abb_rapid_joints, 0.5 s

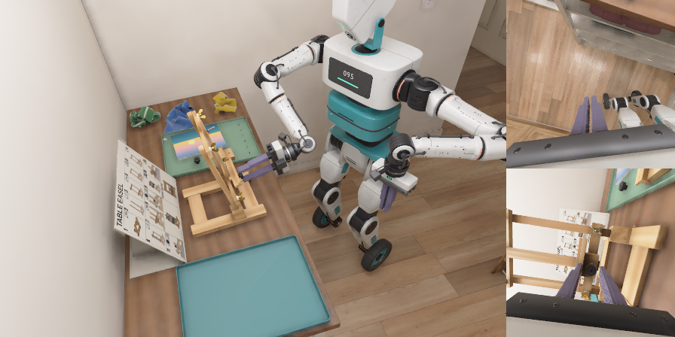R joints 94 -3 -128 92 27 -98 -139, 611 -52 130, 92 -31 -22, -21 7 -98, 43. L joints 85 86 -83 127 91 -92 45, 331 366 109, 0 0 -100, 5 -100 0, 6. Torso joints 385. Base. Camera 1069 767 1042, -38 -62 -69, -80 59 -9
T_ROB_R: MoveAbsJ [94.3,-2.8,-127.5,91.7,26.6,-97.6,-138.8], vmax, fine, tool0;
T_ROB_R: g_MoveTo 42.6;
T_ROB_L: MoveAbsJ [85.3,85.7,-83.3,127.2,90.9,-91.8,44.5], vmax, fine, tool0;
T_ROB_L: g_MoveTo 6.1;
Set_torso [385.0];
Set_base [0.0,0.0,0.0];

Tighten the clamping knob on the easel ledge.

T_ROB_R: MoveAbsJ [94.2,-2.6,-127.5,91.9,26.3,-97.6,-138.4], vmax, fine, tool0;
T_ROB_R: g_MoveTo 36.5;
T_ROB_L: g_MoveTo 8.0;
Set_base [0.2,0.0,0.0];
